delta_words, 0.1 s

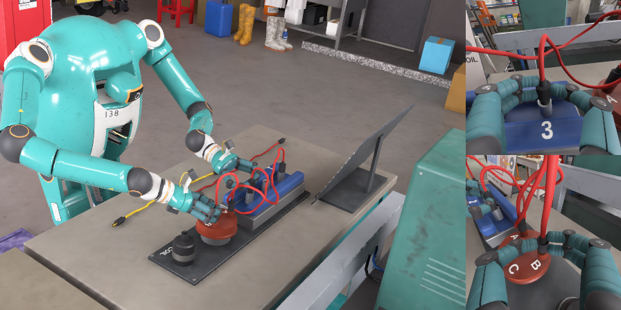R 39 799 1230, 88 42 21, 26 -8 -96, 11, tips 0 -16 130, 12 12 129, -12 12 131. L 138 802 1394, 76 24 -60, -64 13 -76, 14, tips 0 17 129, 12 -13 131, -12 -15 130. Base. Camera 922, 4 45 89, 100 -10 0

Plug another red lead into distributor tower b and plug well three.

R down 14 tipaway 0 close 11t500514492i500489493m500486491 L right 1 down 16 tipaway 0 close 14t500487492i500512493m500512495 B500500500
